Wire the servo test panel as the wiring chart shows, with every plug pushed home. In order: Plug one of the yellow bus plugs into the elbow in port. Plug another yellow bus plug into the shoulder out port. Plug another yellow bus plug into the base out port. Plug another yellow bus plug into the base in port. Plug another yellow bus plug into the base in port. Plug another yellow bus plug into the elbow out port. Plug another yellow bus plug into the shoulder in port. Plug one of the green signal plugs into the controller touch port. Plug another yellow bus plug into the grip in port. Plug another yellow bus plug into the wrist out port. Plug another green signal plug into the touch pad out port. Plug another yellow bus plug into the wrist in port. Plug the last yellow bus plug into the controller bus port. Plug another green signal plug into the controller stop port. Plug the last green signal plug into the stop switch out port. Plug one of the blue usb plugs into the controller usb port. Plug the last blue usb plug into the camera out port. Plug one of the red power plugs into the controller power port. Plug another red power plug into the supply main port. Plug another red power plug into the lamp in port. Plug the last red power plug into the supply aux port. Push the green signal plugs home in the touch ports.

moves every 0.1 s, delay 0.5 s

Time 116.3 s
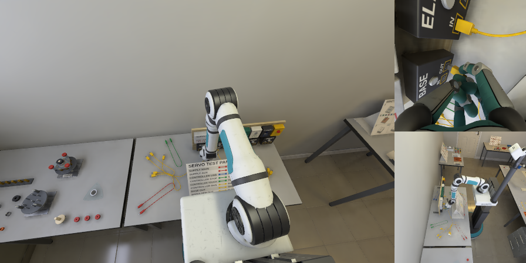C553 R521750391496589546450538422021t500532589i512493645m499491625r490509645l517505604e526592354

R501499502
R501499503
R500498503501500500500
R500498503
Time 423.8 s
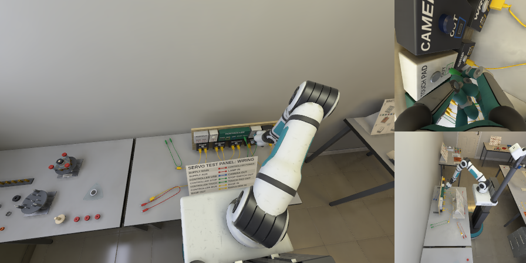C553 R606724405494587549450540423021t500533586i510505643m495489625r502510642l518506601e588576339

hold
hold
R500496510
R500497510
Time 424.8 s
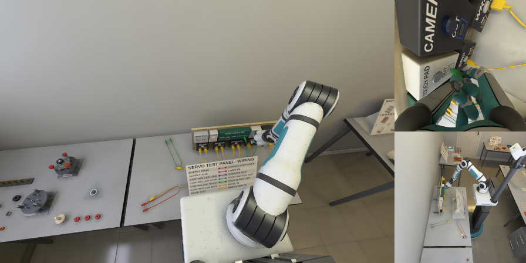C553 R606724405494587549450540423022t500532585i511506643m495489625r503511642l518506601e588576339

hold
hold
hold
R499497512
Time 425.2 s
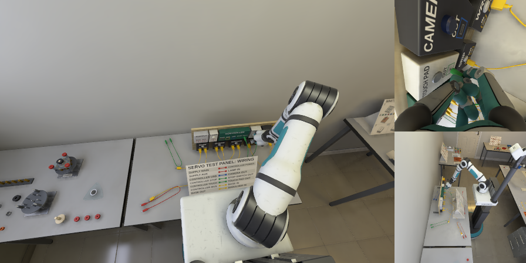C553 R606724405494587549450540423022t500533586i512506643m495489625r503511642l518506601e588576340

R498498513
R499498513
R501497513
R500496511
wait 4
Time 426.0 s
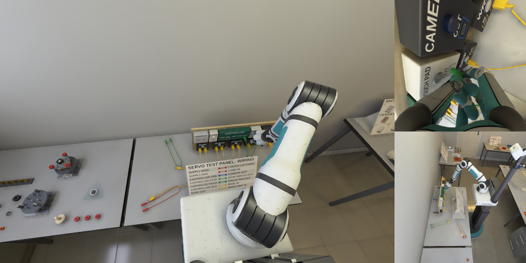C553 R605724406494587549450540423022t500533585i511506643m495489625r503511642l518506601e588577340

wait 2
R501495506
R502495502
R502495499
R502495498
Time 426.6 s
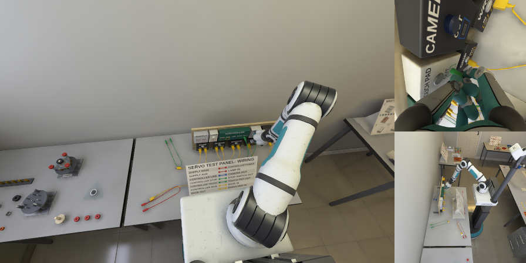C553 R605724406494587549449540423021t500532585i511506643m495490625r503511642l518506601e588577340

R502495498
hold
hold
hold
hold
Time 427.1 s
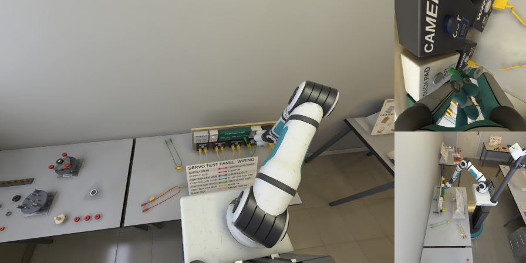C553 R606724405494587549450540423020t500533586i510504643m495489625r501509642l518506601e588576338

R501490500
R501485500
R501483500
R501483499
R501485499
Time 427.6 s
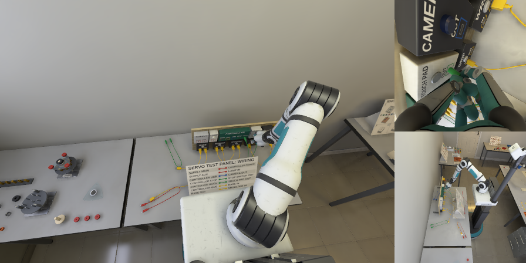C553 R606724404494587549450540423019t500532585i508502643m495489625r500507642l518506601e589576338

hold
R501485498
Ri481503487r510486488
R499503499500500500500r509490490
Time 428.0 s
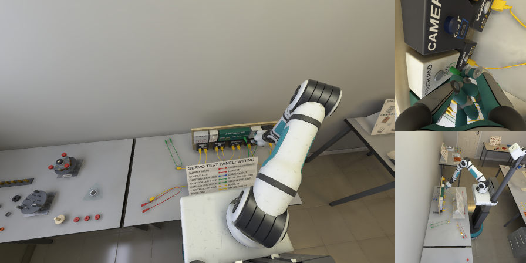C553 R606722403494587549450540423020t500533586i510504644m495489625r500509643l518506601e588574336

hold
R499502500
hold
hold
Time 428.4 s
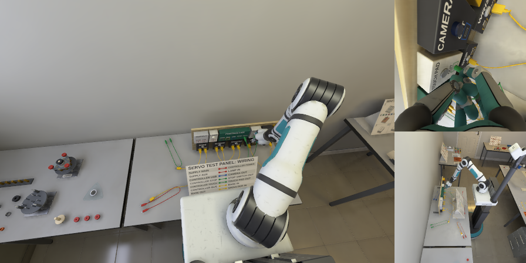C553 R606718404494586550450541424017t500532585i506499642m495489625r497504641l518506601e587571335

hold
hold
hold
Ri509498505r495510506
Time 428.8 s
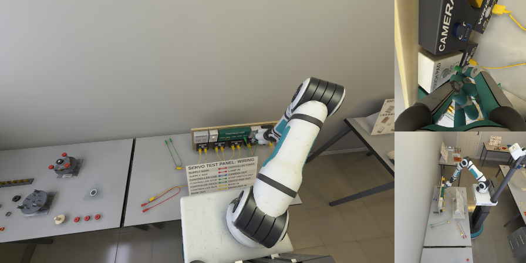C553 R606719404494586550450541424017t500533586i506498642m495489625r496502641l518506601e587572336

Ri514496505r492514506
hold
hold
hold
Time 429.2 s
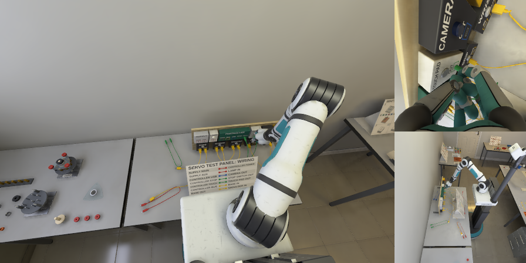C553 R606719404494586550450541424017t500533586i506498642m495489625r496502641l518506601e587572336

hold
hold
hold
hold
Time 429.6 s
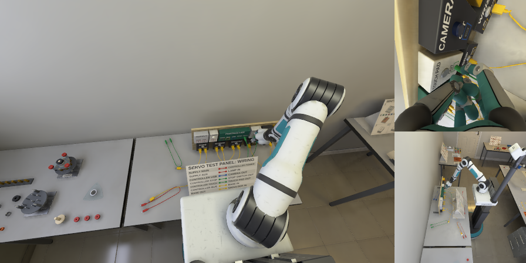C553 R606719404494586550450541424025t500533586i516495646m495489625r490513646l518506601e587572336

R500489497501500499500
R498479494
R486472488501497499500
R472474484501493499500
R458487483500489500500
R447502483498486501500
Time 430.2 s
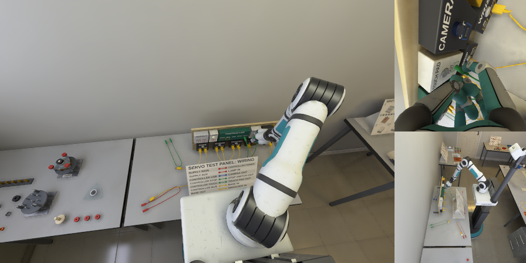C553 R606719404494586550450541424027t500532585i519494647m495489625r488516647l518506601e587572336

R444511484497485501500
R444514485498484501500
R445516485498484501500
R445516485498484501500
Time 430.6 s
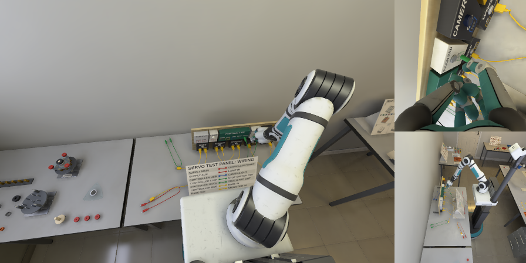C553 R600708400493585551454543422028t500533586i519494647m495489625r488516647l518506601e583562331

R445516485498484501500
R445516485499484501500
R446516486499483502500
R446515486499483502500
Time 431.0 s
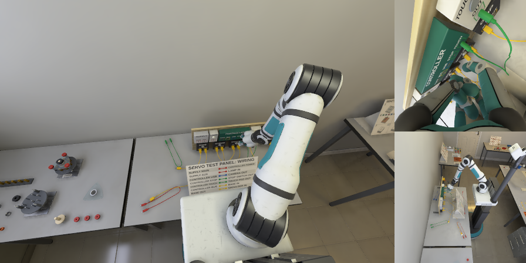C553 R577712393482587546472540413028t500533586i519494647m495489625r488516647l518506601e575561334

R446515486500483501500
R445515486501483501500
R446515486502483502500
R447515485502483502500
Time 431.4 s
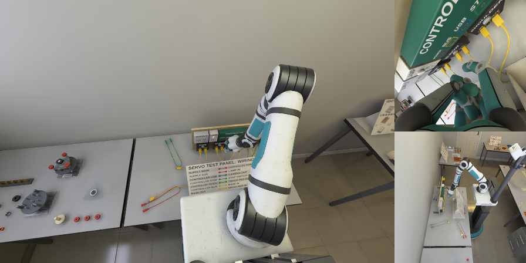C553 R552719387471588538494537407028t500533586i519494647m495489625r488516647l518506601e565565341

R447515484502482502500
R448516483502481502500
R449518485502479502500
R451520488503478501500
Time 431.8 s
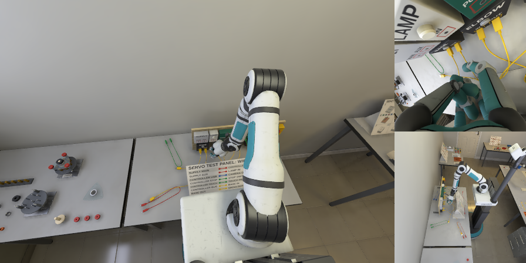C553 R528726381461588528518537409028t500533586i519494647m495489625r488516647l518506601e552571347

R459523491502478501500
R468525494501479500500
R480524497500484500500
R490520499499491500500
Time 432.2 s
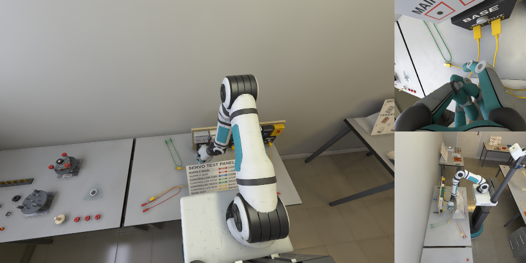C553 R504734374453586519541540418027t500532585i519494647m495489625r488516647l518506601e536578350

R497511499
R500503499500499500500
hold
hold
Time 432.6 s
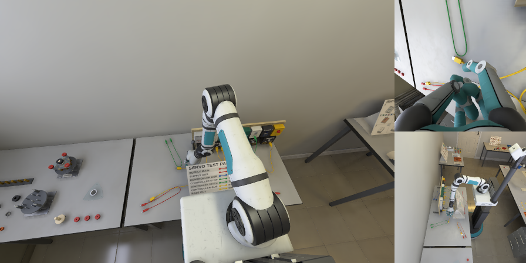C553 R485744369449586504565542437028t500533586i519494647m495489625r488516647l518506601e523590352

hold
hold
hold
R502498500
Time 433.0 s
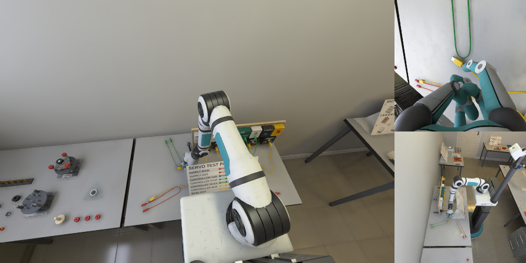C553 R482750369449586499570542442027t500532585i519494647m495489625r488516647l518506601e520596353

hold
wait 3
R495505498500502500500
R488512496500503500500
R484520495500503500500
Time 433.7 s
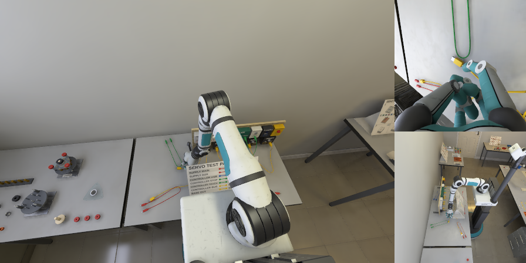C553 R482750369449586499570542442027t500532586i519494647m495489625r488516647l518506601e521596353

R485523496501503500500
R491520497
R497514499
R501508499
hold
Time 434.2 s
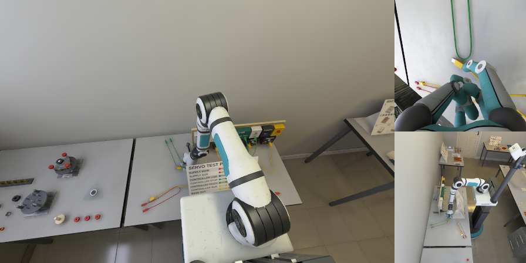C553 R480753369449586500569541440028t500533586i519494647m494489625r488516647l518506601e518598353

R501499499
hold
hold
hold
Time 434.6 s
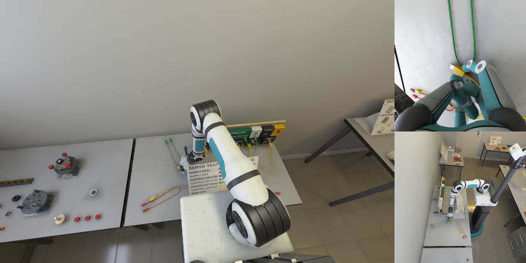C553 R475762368449586502567541439028t500533586i519494647m494489625r488516647l518506601e514607352

Ri486505495r509488495
Ri483506492r511486492
Ri483506491r511486491
Ri482509487r513485488
Rr514485487
Rr514486487
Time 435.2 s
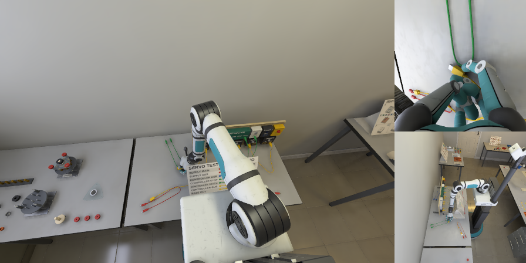C553 R475762368449586502567542439028t500533586i519493647m494489625r488516647l518506601e514607352

hold
hold
Rr514488488
hold
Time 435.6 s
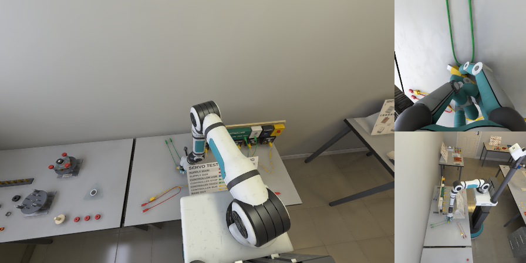C553 R475762368449586502567542439023t500532585i512493645m494489625r490510645l518506601e514608352

hold
R501488499500500501500
R502476499
R504463500499501501500
R506454500499502501500
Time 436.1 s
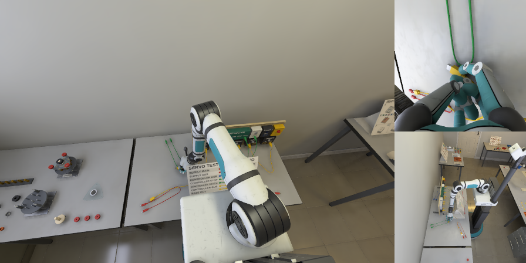C553 R475762368449586502567542439023t500533586i512493645m494489625r490509644l518506601e514607352

R509449500499503501500
R513449499499504501500
R517450500499505502500
R521451501500506502500
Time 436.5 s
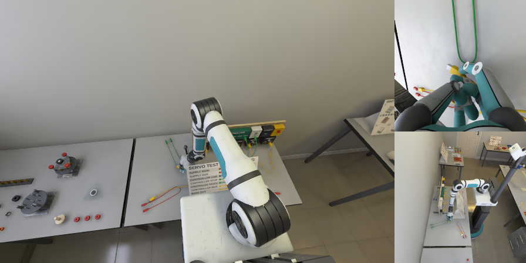C553 R476755368448586502567542439023t500532585i512493645m494489625r490509644l518506601e514603352

R527454502500508501500
R532458503499509501500
R537462504499511501500
R542466506500513500500
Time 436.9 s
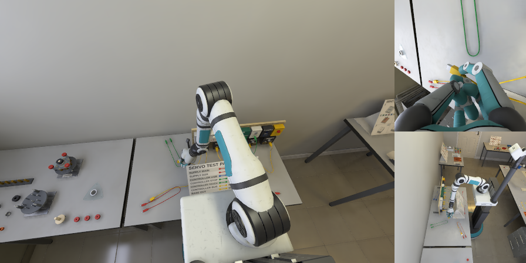C553 R480734368447585504563542435023t500533586i512493645m494489625r490509644l518506601e519583348

R545471506500514500500
R547476505500514500500
R550481505500515499500
R551484504499516498500
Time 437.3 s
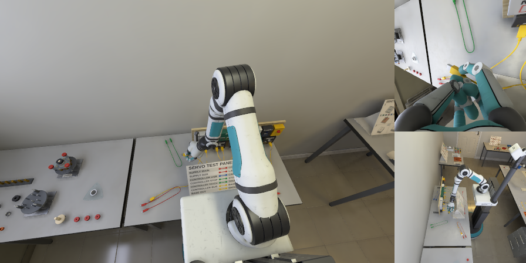C553 R492714370446584511553543427023t500532586i512493645m494489625r490509644l518506601e530564341

R552488504499516498500
R552491504499516498500
R553494503499517498500
R553496503499517498500
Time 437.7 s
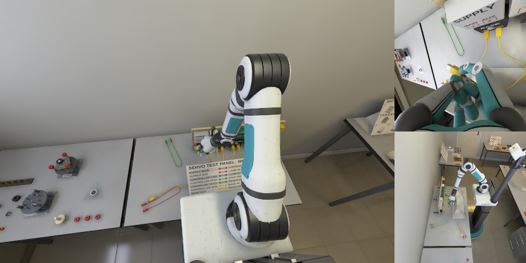C553 R512702373450584522536543417023t500533586i512493645m494489625r490509644l518506601e543553333

R553498503499517498500
R553500503499517498500
R553501502499517499500
R553502503500516499500
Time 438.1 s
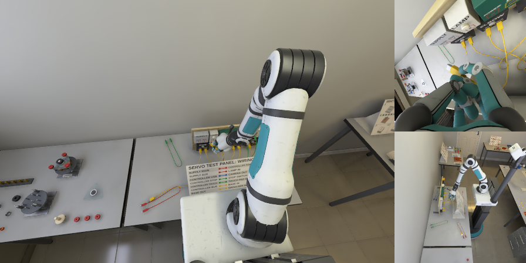C553 R534698376459585532515542410023t500533586i512493645m494489625r490509644l518506601e555547327

R553502503500515498500
R553503504500515498500
R553506501500515499500
R553509498500514499500
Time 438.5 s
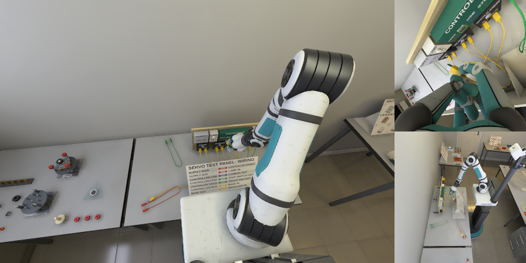C553 R558697377470586540493540409023t500532585i512493645m494489625r490509644l518506601e565546323

R552511496500513499500
R551513494500512499500
R548518490499511499500
R543523485499510500500
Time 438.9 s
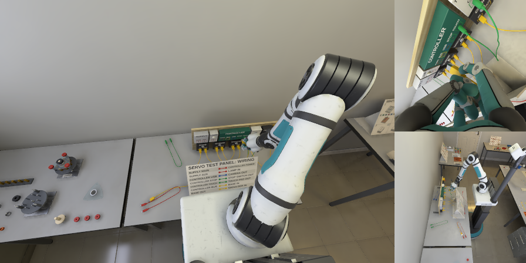C553 R582699379481587546472540413023t500533586i512493645m494489625r490509644l518506601e575548321

R535530480498508501500
R529537477498506502500
R527540481498504501500
R527541487500502500500
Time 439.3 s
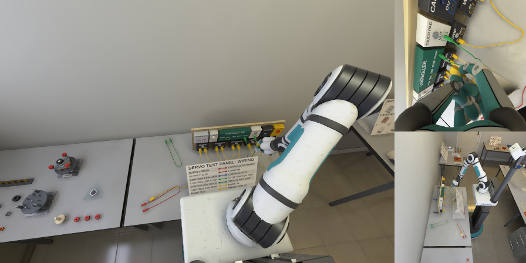C553 R604705378490587548456540419023t500532585i512493645m494489625r490509644l518506601e587554320

R526540496501500499500
R523538504502499499500
R517531509502498498500
R511522509502498497500
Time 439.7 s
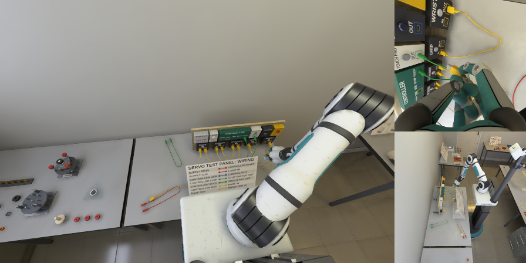C553 R620720369493588547447536424023t500533586i512493645m494489625r490509644l518506601e600565320

R505510506
hold
hold
hold
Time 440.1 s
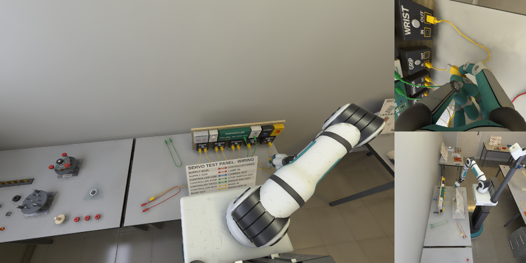C553 R630738369493587548447538424023t500532585i512493645m494489625r490509644l518506601e611583321

R499499499
hold
hold
hold
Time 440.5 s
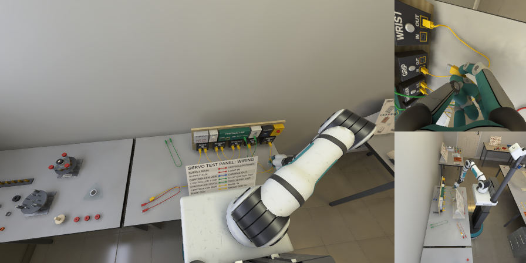C553 R633742371494587549449540424023t500533586i512493645m494489625r490509644l518506601e613590322

hold
R498499499
hold
R498499499
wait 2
R500500510
R502501523
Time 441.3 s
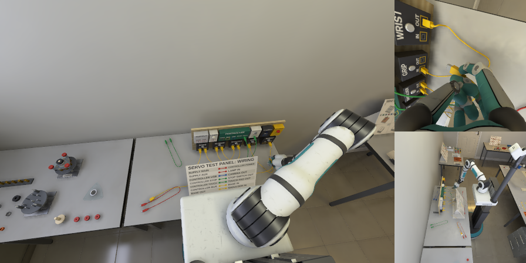C553 R632742371494587549449540424023t500533586i512493645m494489625r490509644l518506601e613590323

R503503536500499499500
R503505545499499497500
R503507547500500497500
R502509543500501497500
R502510532
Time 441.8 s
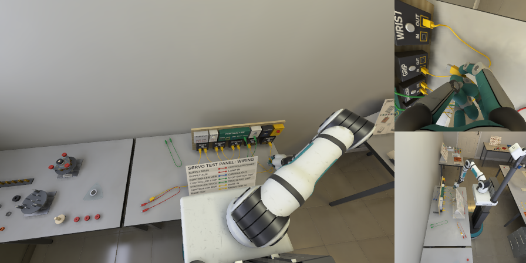C553 R632742373494587549449540424023t500533586i512493645m494489625r490509644l518506601e613590324

R501509522
R500505510501500499500
hold
R500498499
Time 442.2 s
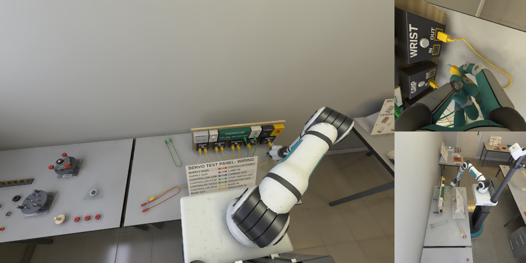C553 R634745391496587549451541423023t500533586i512493645m494489625r490509644l518506601e608597332

hold
hold
hold
hold
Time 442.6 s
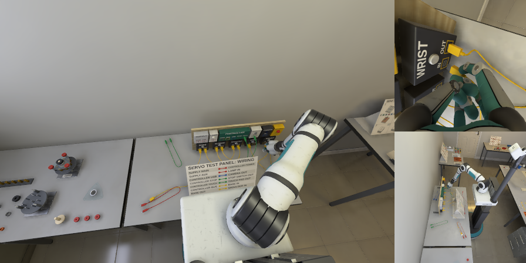C553 R635749402498587548451541423023t500533586i512493645m494489625r490509644l518506601e605604336

R499500501
R500501503
R500500503
R499500502
R499499501
R499499501
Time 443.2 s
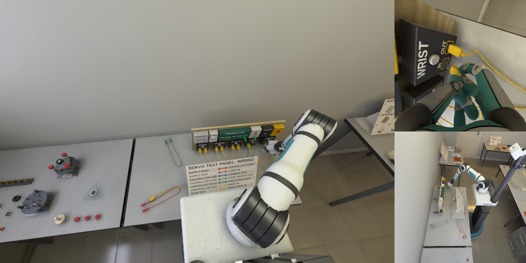C553 R635749402498587549451542423023t500533586i512493645m494489625r490509644l518506601e605604336

R499499502
R499499502
R499498502
R499498502
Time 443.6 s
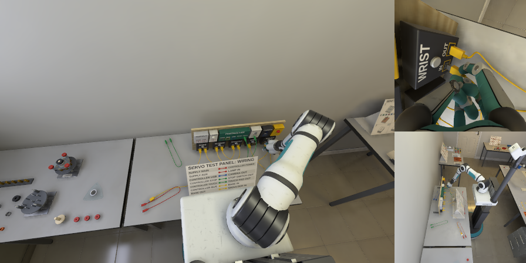C553 R635750404498587549451542423023t500532586i512493645m494489625r490509644l518506601e604605337

R499498502
R499498502
R499498502
R499498503
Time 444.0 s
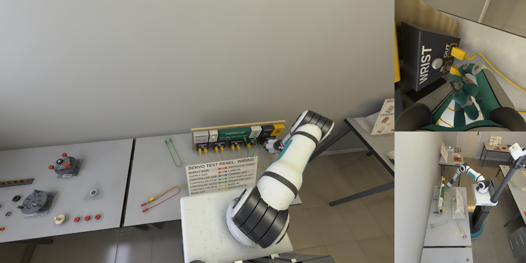C553 R635750405498587549451542423023t500533586i512493645m494489625r490509644l518506601e604605337

hold
hold
hold
hold
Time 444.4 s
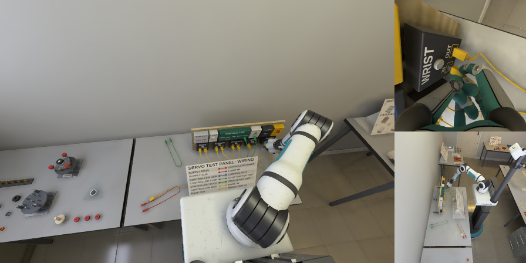C553 R635750406498587549451542423023t500533586i512493645m494489625r491510644l518506601e604606338

hold
R498500502
R498501503
hold
R498499504
R498498505
R498497505
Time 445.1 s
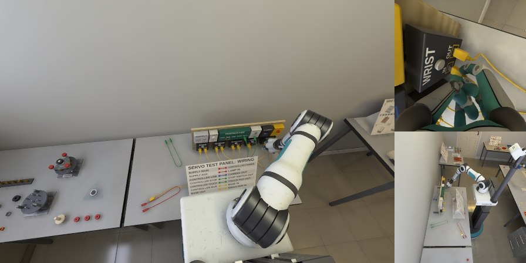C553 R635749406498587549451542423024t500533586i512494645m494489625r491511644l518506601e604606338

R498497505
R498498505
R499498506
R499498506
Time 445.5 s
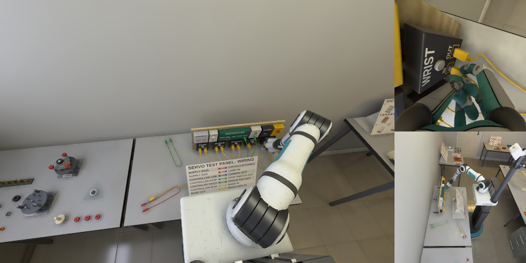C553 R634750407498587549451542423023t500532585i513494645m494489625r491511644l518506601e603606338

R498498507
R498499507
R498499508
R498499508
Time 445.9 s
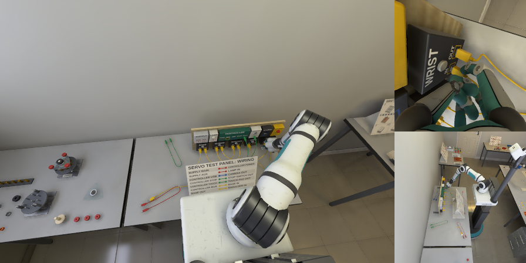C553 R634749408498587548451542423024t500533586i514496645m494489625r492512644l518506601e603606339

hold
hold
R498499506
hold
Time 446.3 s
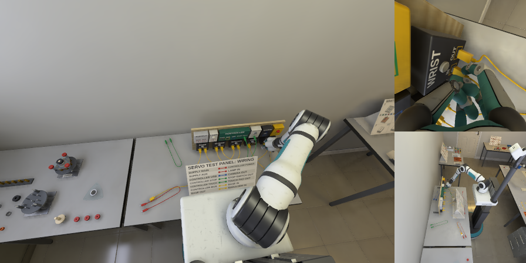C553 R634749409498588548451542423024t500532586i515497645m494489625r494514644l518506601e603606339

hold
hold
R499499501
R499499499
R500499497
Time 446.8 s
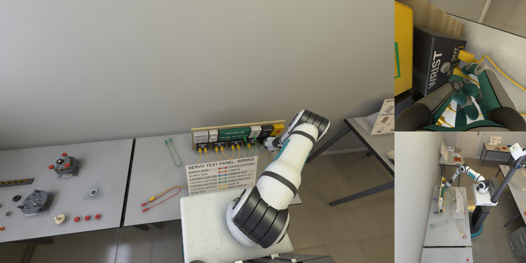C553 R634749410498588548451541423024t500533586i515497645m494489625r494514644l518506601e602606339

R499499496
hold
hold
hold
